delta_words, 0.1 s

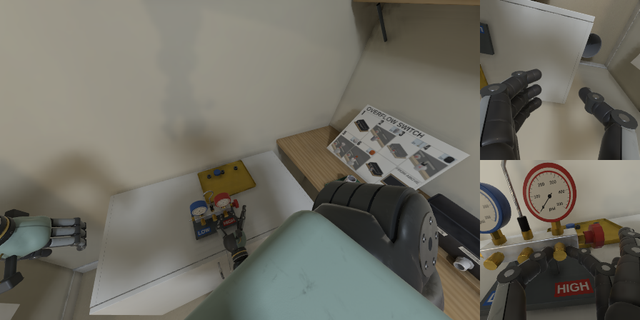R -58 673 313, -36 0 93, 93 9 36, 13, tips 0 -16 144, 23 84 143, 0 14 146, -23 84 143. L -449 441 128, -9 98 17, -88 0 -48, 52, tips 0 36 145, 23 -34 147, 0 -34 147, -23 -34 147. Base. Head -40 46. Camera 759, 0 72 70, 100 0 0

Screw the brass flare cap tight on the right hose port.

R near 1 tipnear 5 ccw 1 tipleft 13 close 12t500502499i500501500m500495498r500502499 L right 0 tipaway 0 open 1t500500500i500500500m500500500r500500500 B500500500 E501500
